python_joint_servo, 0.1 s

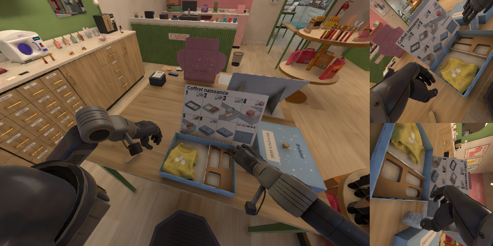R joints 75 59 -109 139 18 -69 1, 393 -167 127, 49 -34 -80, 58 82 0, 66, tips 19 8 125, 22 92 126, 4 86 126, -12 63 102, -24 59 92. L joints 81 60 -67 138 70 -92 18, 339 209 193, 0 0 -100, -90 44 0, 15, tips 15 -32 125, 21 -62 125, 4 -62 126, -13 -62 122, -28 -64 109. Torso joints 577. Base. Head 14 48. Camera 109 20 617, 65 17 -74, 25 -97 0
right.servo_j([1.314, 1.035, -1.894, 2.427, 0.314, -1.199, 0.024])
right.gripper.move(0.066)
right.move_thumb(0.019, 0.008, 0.125)
right.move_index(0.022, 0.092, 0.126)
right.move_middle(0.004, 0.086, 0.126)
right.move_ring(-0.012, 0.063, 0.102)
right.move_little(-0.024, 0.059, 0.092)
left.servo_j([1.418, 1.040, -1.174, 2.417, 1.226, -1.606, 0.318])
left.gripper.move(0.015)
left.move_thumb(0.015, -0.032, 0.125)
left.move_index(0.021, -0.062, 0.125)
left.move_middle(0.004, -0.062, 0.126)
left.move_ring(-0.013, -0.062, 0.122)
left.move_little(-0.028, -0.064, 0.109)
torso.move(0.577)
base.move(0.000, 0.000, 0.000)
head.move(0.251, 0.830)

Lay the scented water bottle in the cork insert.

right.servo_j([1.342, 0.971, -2.020, 2.401, 0.082, -1.228, 0.079])
right.move_thumb(0.018, 0.008, 0.124)
right.move_index(0.022, 0.090, 0.126)
right.move_ring(-0.012, 0.067, 0.104)
right.move_little(-0.024, 0.061, 0.092)
left.move_index(0.021, -0.061, 0.126)
left.move_middle(0.004, -0.061, 0.126)
